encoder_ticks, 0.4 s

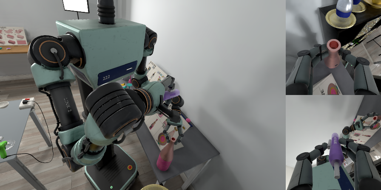R joints 31 9 126 91 -104 159, 403 -43 665, -4 94 -34, -3 -34 -94, 27, tips 0 -22 146, 12 21 147, -12 22 147. L joints -14 9 111 52 -69 29, 434 116 269, 40 -66 -63, -85 -53 1, 22, tips 0 20 145, 12 -19 146, -12 -19 146. Torso joints 934. Base. Camera 538 -363 899, -47 65 -60, 76 65 10
2403,2152,3485,3088,867,3855,27,0,-22,146,12,21,147,-12,22,147,1888,2145,3314,2637,1262,2383,22,0,20,145,12,-19,146,-12,-19,146,934,0,0,2048

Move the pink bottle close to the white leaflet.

2403,2153,3487,3090,868,3857,12,0,-18,144,12,17,146,-12,18,146,1888,2146,3318,2638,1262,2385,7,0,1,137,12,-3,140,-12,-4,141,934,0,0,2048
